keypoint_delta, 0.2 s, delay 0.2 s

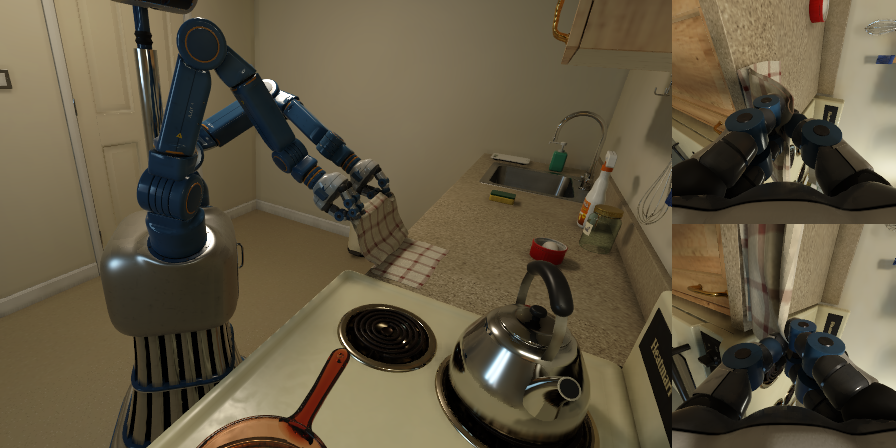R 70 341 858, 78 53 -33, 49 -85 -21, 0, tips 0 -7 116, 16 8 120, -17 8 119. L 168 341 1033, 76 50 -42, 43 -87 -24, 0, tips 0 6 116, 17 -8 120, -18 -8 119. Camera 471, 3 40 92, 100 -8 0

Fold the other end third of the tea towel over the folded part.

R487502510499499493498499493t500508495i499494497m501495497 L487502510498500496498500496t500491494i498506497m502505498
